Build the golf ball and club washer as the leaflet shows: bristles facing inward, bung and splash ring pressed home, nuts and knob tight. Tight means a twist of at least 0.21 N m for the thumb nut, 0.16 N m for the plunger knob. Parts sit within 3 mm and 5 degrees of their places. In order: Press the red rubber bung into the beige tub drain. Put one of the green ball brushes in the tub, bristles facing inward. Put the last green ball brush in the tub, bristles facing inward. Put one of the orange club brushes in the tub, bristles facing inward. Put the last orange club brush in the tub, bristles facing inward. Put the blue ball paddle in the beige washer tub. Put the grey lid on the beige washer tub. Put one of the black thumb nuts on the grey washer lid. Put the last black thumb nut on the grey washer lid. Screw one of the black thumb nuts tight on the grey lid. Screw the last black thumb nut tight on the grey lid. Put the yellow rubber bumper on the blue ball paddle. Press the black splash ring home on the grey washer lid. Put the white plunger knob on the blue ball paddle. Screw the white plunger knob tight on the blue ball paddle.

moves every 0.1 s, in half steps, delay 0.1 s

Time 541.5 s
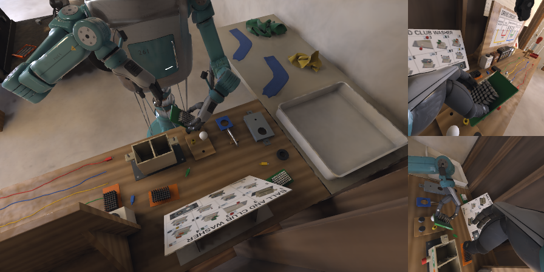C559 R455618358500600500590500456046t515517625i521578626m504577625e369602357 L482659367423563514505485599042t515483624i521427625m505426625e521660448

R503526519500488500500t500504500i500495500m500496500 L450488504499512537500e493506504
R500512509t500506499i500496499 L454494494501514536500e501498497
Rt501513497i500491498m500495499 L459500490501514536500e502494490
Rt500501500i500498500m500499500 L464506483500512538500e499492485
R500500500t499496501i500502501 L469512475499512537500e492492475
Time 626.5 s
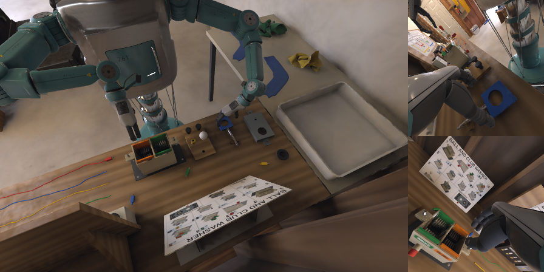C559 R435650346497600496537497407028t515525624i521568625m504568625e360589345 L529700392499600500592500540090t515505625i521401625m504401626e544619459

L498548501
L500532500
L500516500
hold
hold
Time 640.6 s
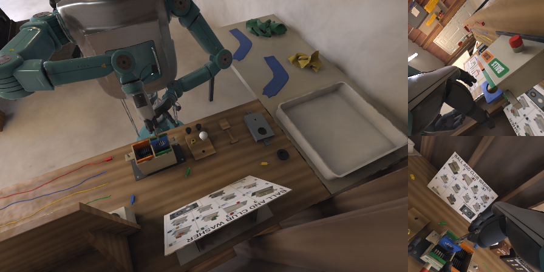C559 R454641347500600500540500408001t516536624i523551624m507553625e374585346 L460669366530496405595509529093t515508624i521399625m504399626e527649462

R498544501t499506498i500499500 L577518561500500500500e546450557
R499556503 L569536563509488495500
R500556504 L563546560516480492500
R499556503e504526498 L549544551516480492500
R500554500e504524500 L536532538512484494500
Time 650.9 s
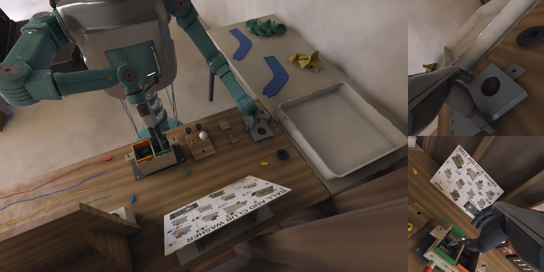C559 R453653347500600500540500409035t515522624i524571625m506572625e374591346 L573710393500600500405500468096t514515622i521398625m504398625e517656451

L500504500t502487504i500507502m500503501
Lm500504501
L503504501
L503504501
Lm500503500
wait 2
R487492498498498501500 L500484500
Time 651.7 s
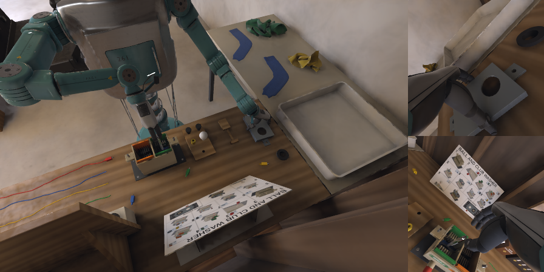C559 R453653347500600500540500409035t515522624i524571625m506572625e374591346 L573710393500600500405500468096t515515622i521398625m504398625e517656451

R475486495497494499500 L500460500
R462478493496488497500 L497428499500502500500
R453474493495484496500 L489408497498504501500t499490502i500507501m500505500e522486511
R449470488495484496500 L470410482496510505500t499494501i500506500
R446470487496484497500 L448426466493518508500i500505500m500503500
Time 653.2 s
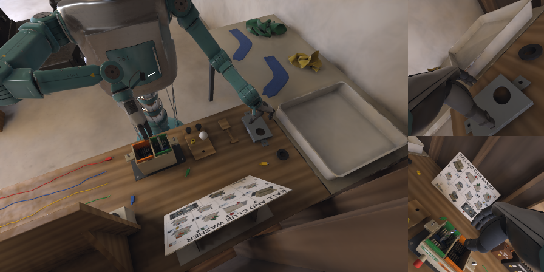C559 R445648346502600497548496412035t515522624i524571625m506572625e363589345 L572696392499600499405499470096t515513623i521395624m504393624e519655452

L502528499501498497500i500493496
L502540499t501498501i501498499m500502502
L500542500502498499500t501499500i501493496m500500501
L500542500502498499500t501499501i500498498m500502501
L500538500t500501499i500496497m500499499
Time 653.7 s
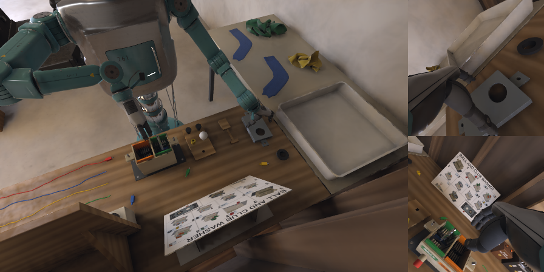C559 R445648346502600497548496412035t515522624i524571625m506572625e363589345 L572704392500600500405500468096t516518620i521390623m504388622e517656451

L502532499t499500499i500497498
L500524500
L500516500
L500508500
hold
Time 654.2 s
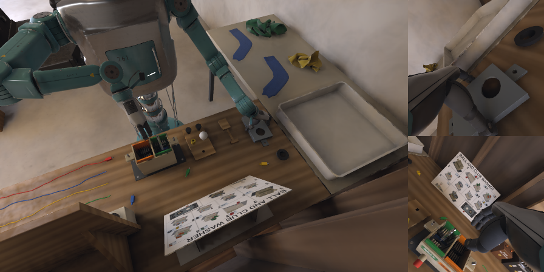C559 R445648346502600497548496412035t515522624i524571625m506572625e363589345 L572711392501600500405501468096t515519619i521392623m504387622e516657450

hold
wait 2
Lt500498502i500506502m500504502
Lt500492505i500512503m500509504
Lt500494503i500508502m500512503
Lt500499500i500498500m500511502
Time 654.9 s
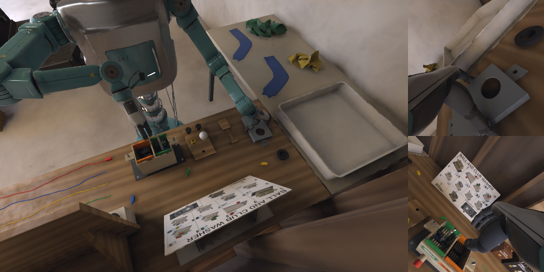C559 R445648346502600497548496412035t515522624i524571625m506572625e363589345 L572711392501600500405501468096t515522619i521398625m504395625e516657450

hold
Li500497499m500505500
Lt500492504i500501500m500500499
Lt501485506i500504501m500501500
Lt501484506i500505501
Lt501486505i500504501
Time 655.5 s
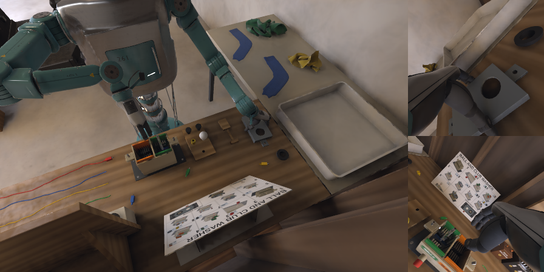C559 R445648346502600497548496412035t515522624i524571625m506572625e363589345 L572711392500600500405500468096t514522619i521397625m504402625e516657450

L498506501t500494503i500501501m500501500
Lt500500501i500499500m500499500
L496506500t500502500
L493504499t500504498i500498499m500498499
L490502498t500503498i500498499m500497500
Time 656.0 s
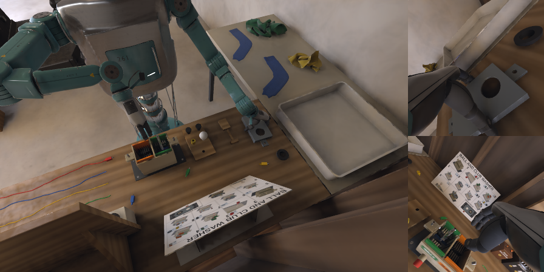C559 R445648346502600497548496412035t515522624i524571625m506572625e363589345 L571711392501600500405501468096t514523619i521396625m504401625e515657450

L492502497t500505497i500496498m500496500
L495502498t500502498i500491495m500486497
Lt501498500i500493496m500485495
L500500500t501494502i500496498m500489496
Lt501485507i500505503m500506503
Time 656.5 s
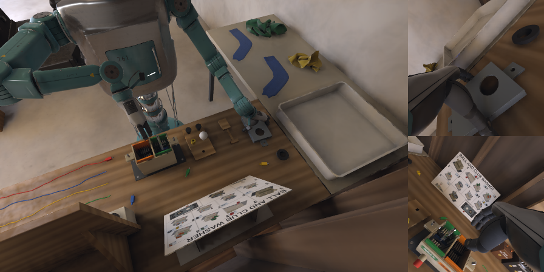C559 R445648346502600497548496412035t515522624i524571625m506572625e363589345 L570711391501600500405501468096t515525617i521387620m504385621e515657450

Lt500488506i500511506m500514505
Lt500490505i500513505m500514504
Lt500498501i500505502m500512501
Lt500495502i500501500m500499500
Lt500490503i500502501m500498500
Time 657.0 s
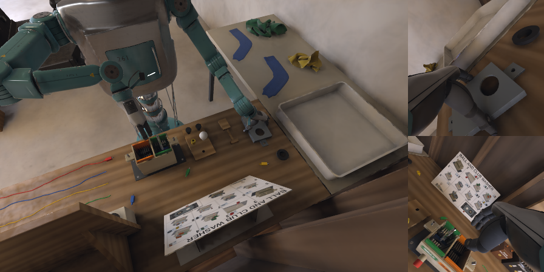C559 R445648346502600497548496412035t515522624i524571625m506572625e363589345 L570711391501600500405501468096t515517621i521394624m504398625e515657450

Lt500485504i500505501m500499500
Li500507502m500503500
Lt501489503i500507502m500503500
Lt501491504i500504502
L501502502
L501498502
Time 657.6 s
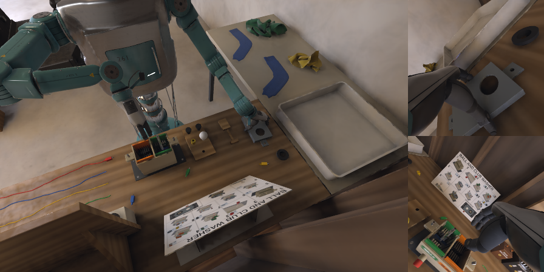C559 R445648346502600497548496412035t515522624i524571625m506572625e363589345 L570711391501600500405500468096t515514622i521391623m504395625e515657450

L500492500t501492503i499508503
L500486500
L502478499
L502474499
L500480500
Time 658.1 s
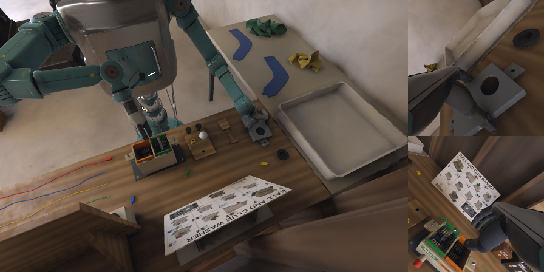C559 R445648346502600497548496412035t515522624i524571625m506572625e363589345 L570707391501600500405501468096t516514623i521393624m504396625e516657450

Lt499491503i500506502
L500498500t499490503i500507502m500503501
hold
hold
R487494498499496498500 L499470498e512492505
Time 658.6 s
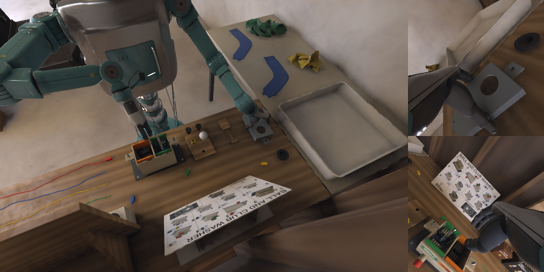C559 R445648346502600497548496412035t515522624i524571625m506572625e363589345 L570706391501600500405501468096t515513623i521394624m504396625e516657451

R475486495499492498500 L495442498500502500500
R464478492498490496500 L483422493499506503500
R458476493496486497500e438486507 L467424488500512509500
R452472489495484496500e423482513 L444432479498520514500
R447470489495484496500 L424446474497528520500
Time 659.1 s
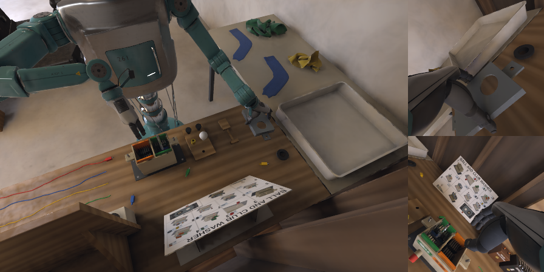C559 R437644344505600495556493417035t515522624i524571625m506572625e348587346 L565690389497600500403497474096t515513623i521394624m504396625e519654451

R446470487496484497500 L411454472497532520500
R446472487496484497500 L408458471498534522500
R448470487496484497500 L409460468496534522500e500502482
R449470488495484496500 L410460466496534522500e531478491
R450472490497484495500 L409460468496534522500e552456496
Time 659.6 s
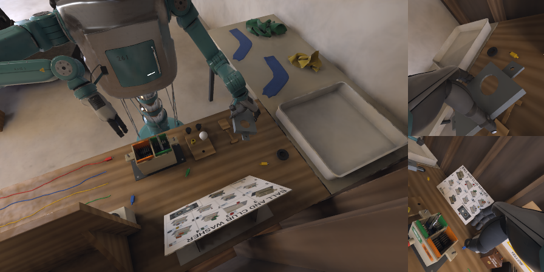C559 R423636341509599492567488427035t515522624i524571625m506572625e327586354 L541678382479598499402479503096t515513623i521394624m504396625e520654449

R451472487498484496500 L408458471497532524500e546450489
R449474488496484497500 L403460469497532524500e528460476
R447474489496484497500 L400460464498534522500e513470464
R445472490496484497500 L399460462495534516500e504476455
R447470489495486496500 L398462461493534513500e502472452
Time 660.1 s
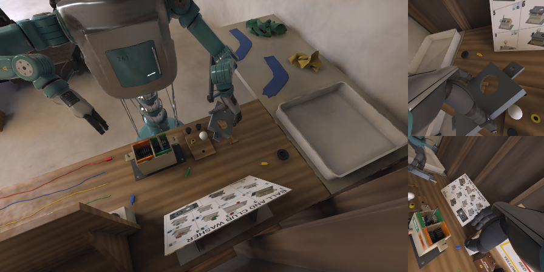C559 R410628338514599491577483438035t515522624i524571625m506572625e310588366 L515667374463593506413463532096t515512623i521394624m504396625e526644442

R452472489495486496500 L397464459493534508500e505462448
R459474490496486497500 L397466459493534504500e504452442
R467480492499490498500 L397468459492534497500e497448438
R476486492499492498500 L395470458489534492500e490444433
R487492496 L395474458489534488500e483438428
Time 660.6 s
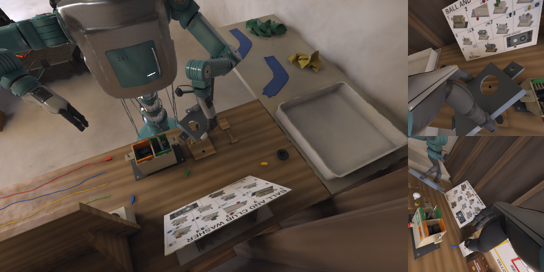C559 R399622336518598489582479448035t515522624i524571625m506572625e301591375 L489659363464593512428464560096t515512623i521394624m504396625e526632427

L396476457487532484500e472438424
L400480455485530481500e455452426
L403484456484528479500e436468429
L401484457486528478500e430472435
L402484459486528478500e430458439
